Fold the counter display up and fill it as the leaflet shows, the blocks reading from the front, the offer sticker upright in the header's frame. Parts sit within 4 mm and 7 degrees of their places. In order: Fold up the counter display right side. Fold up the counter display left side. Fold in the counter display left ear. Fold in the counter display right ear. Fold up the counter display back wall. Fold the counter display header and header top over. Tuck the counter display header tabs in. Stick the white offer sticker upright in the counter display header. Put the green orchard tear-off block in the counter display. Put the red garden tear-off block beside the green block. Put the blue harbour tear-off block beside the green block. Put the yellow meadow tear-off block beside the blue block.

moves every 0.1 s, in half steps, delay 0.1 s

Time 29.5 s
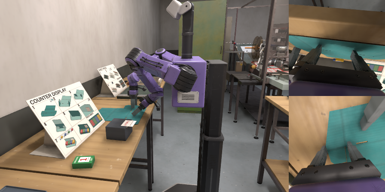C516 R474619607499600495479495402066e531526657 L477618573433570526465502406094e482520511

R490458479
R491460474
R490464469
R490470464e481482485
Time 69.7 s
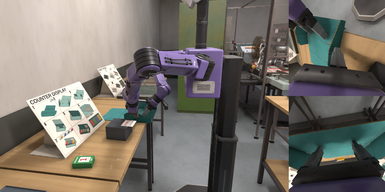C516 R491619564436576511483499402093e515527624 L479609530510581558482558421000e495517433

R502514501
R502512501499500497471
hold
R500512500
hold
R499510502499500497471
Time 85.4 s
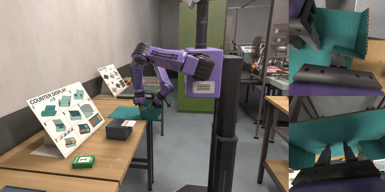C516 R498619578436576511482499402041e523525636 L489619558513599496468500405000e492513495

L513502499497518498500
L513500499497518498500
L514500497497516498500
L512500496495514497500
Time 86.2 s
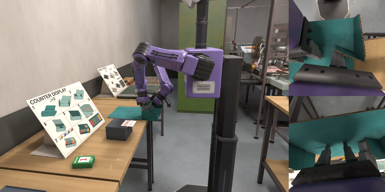C516 R498619578436576511482499402041e523525636 L495619557514598489452497412000e493513497

L512500493494510498500
L511500491494512501500
L509502489494512501500
L511502488494510501500e509490511
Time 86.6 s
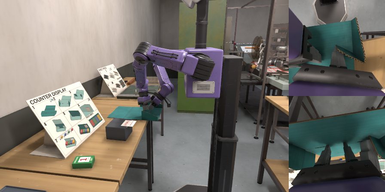C516 R498619578435576511483499402041e523525635 L496619556513598485447494415000e494513499

L496504502503496499500
hold
L493504507504494501500
hold
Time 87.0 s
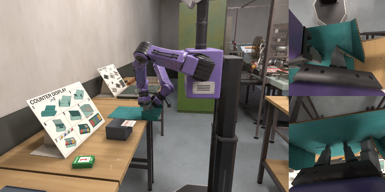C516 R498619578435575511483499401041e523525636 L497619556514598486448495415000e494512499

hold
hold
hold
L497502501501500498500
L497502501502500497500
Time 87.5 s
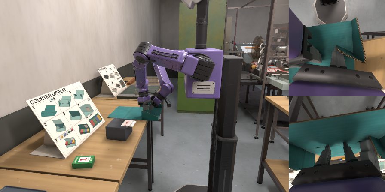C516 R498619578435576511483499401041e523525636 L496619557514598486448495415000e494512499

L499504502504502491500
L499502502508502484500
L502502501509504480500
L504500498507504476500
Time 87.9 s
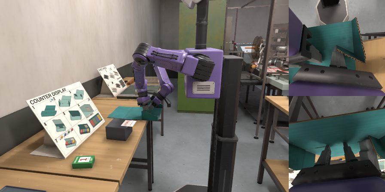C516 R498619578436576511483499401041e523525636 L496619557519598489447500415000e493514497

L508500496504506476500
L507500493503504481500
L507500493502504487500
hold
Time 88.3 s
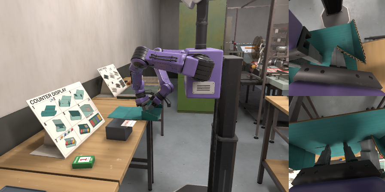C516 R498619578436576511483499402041e523525636 L498619556530595491446509417000e491518493

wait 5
L497502501
hold
hold
L493502503499496502500
L488502507501494506500
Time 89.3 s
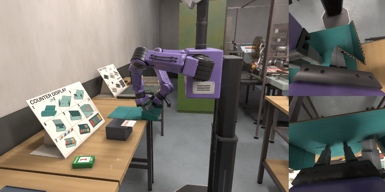C516 R498619578436576511483499402041e523525636 L498619556532594491445510417000e490518493

L479504510502488508500
L468504512504486512500
L461504512504482515500
L454500510503480517500
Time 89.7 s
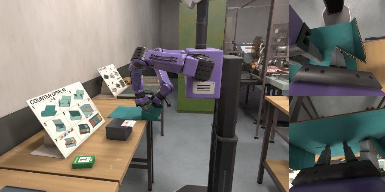C516 R498619578436576511483499402041e523525636 L496619557529596493449509414000e490518493

L447494503502480518500
L443486495501480517500
L446482490500484514500
L456484490501488510500
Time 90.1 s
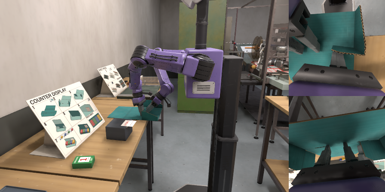C516 R498619578436576511483499402041e523525636 L488618558520598497458506410000e490516492

L471488493501492506500
hold
hold
hold
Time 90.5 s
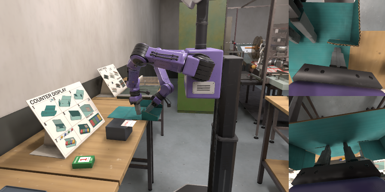C516 R498619578436576511483499402041e523525636 L483616556516599498463504407000e490514490

hold
R494502506498502489500 L496490502
R489488509497506483500 L496476502
R483470518495510475500 L494458501
R482450524493516471489 L496448502499500502500
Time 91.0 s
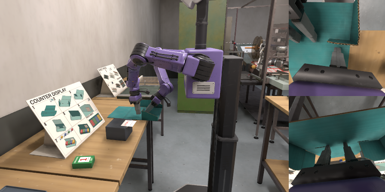C516 R497619578439578511482500402041e524523636 L482615556516599499463505407000e490513490

R485440529491522470500 L497446501501500506500
R490438532490530472490 L499448502503500509500
R494442537489534473500 L501456503504498515500e513452492
R497446541488538475490 L502460504504498519500
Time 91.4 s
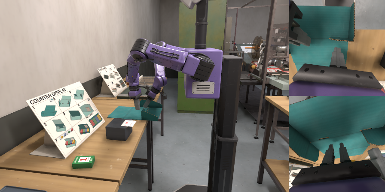C516 R495611582453587513471499404020e531512640 L482606557513599499463504407000e491508487

R498452542488538475500 L507466507506498523500
R501458542488540475490 L511470509506498523500
R503470543488538475500 L515472510508496524500
R502480540488540475500 L517476511506496523500
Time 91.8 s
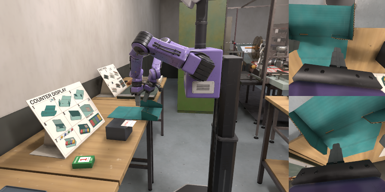C516 R494603589468594515452498412000e539505645 L482600558502600502464503407000e494500487

R501490542486540478500e534506525 L517482511508496524500
R498496542484542484500 L517488514508498524514
R498500547483542489500 L516494516509498523508
R497502548484542492500 L517500518509498523513
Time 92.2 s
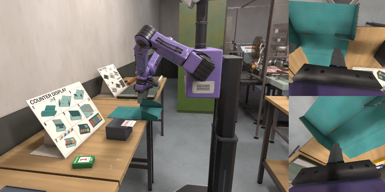C516 R495600594482597513436499423000e544505648 L485597559490599506465502406000e498493489

R498502549484542492500 L517504521509496523500
R497504548482542491500 L518508524508496524507
R497504548482544491500 L519512525508496524500
R497506548481544492500e539526524 L520514528508498524507
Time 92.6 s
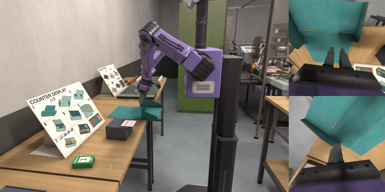C516 R494600603490599506418496443000e551507653 L488597563475596510467502406020e503489494

R497506544483544493500 L520516528509498523500e525504546
R497506537484540492500 L520516528507498522500e510518536
R496504524489528495500 L514512522506498516500e478538507
R497502512 Le453552483
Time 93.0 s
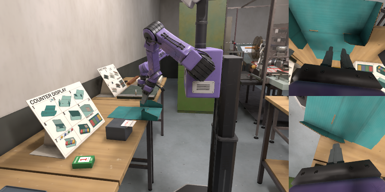C516 R494601610495600498407495465000e557511656 L491599567463592514468501405027e507489502

R498500503498506499500 Le436564462
Le433574453
Le436582452
R499502502498506499500 L502504501502498504506e451576465
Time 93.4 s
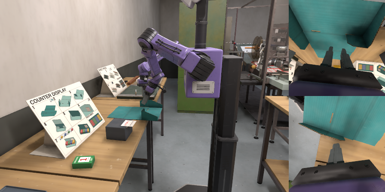C516 R494601611496600495404495472000e558512657 L492600569459590515468501405027e499498498

R497504508492518497500 L506510509505498511500
R497508512487532494500 L511516512505498518503
R495508511487540494500 L514518514507498522500
R494514508489544495500 L515522513508496524500
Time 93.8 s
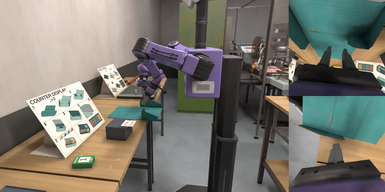C516 R493602612497600493402496479000e558512657 L492601570455588516469502405036e494507495

R492522504491544496500 L513526509508496524500
R492532502493546496500 L511530505508496524500e520520549
R492542502495546497500e485512497 L511534502508496524500e516534544
R493552500495544497500 L509538504506496523500e510546538
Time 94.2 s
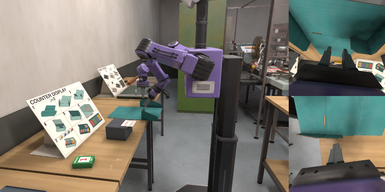C516 R492605613498599488400498504000e558513657 L495605571444581518471501404036e497509503

R494562501497538498500 L506542502507496522500e506554531
R497566498496528499500 L503540502506498516500e502556523
R499570497 L503540499e497552512
R499560494e474518492 L501532498501500506500
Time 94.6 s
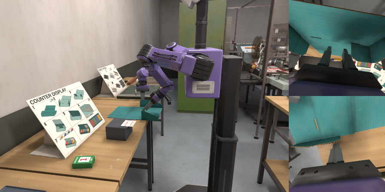C516 R491614613497599486403501526000e554515656 L496611572434573520473502404036e499517508

R501540496
hold
hold
hold
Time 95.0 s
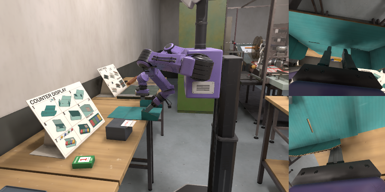C516 R491621612496599485404501528000e550517655 L496615572432571520473501404036e498522509

hold
L500502500
L500508500
L500516500
L500520500
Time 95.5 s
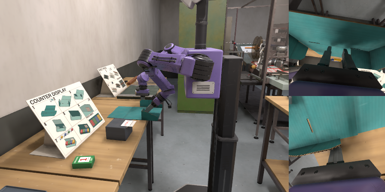C516 R491621612496599485404500528000e550517655 L496615572432571520473501404036e498522509

L500524500
L500522500
L500522500
hold
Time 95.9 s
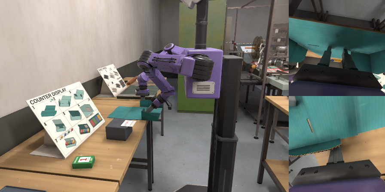C516 R491621612496599486404500528000e550517655 L496618572432570521473502404036e499524510

L498518499
L497516498
hold
L497514498
